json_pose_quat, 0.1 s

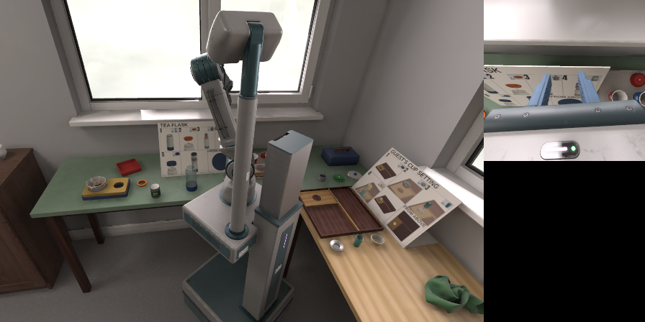R 472 -256 337, 46 -26 -85, -49 -87 0, 42. Base. Camera -495 650 917, 53 -63 -56, -73 -68 7
{"arm": {"position": [0.472, -0.256, 0.337], "rotation": [0.069, 0.930, -0.244, 0.265], "gripper": 0.042}, "base": [0.000, 0.000, 0.000]}

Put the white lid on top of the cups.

{"base": [-0.039, 0.002, -0.113]}
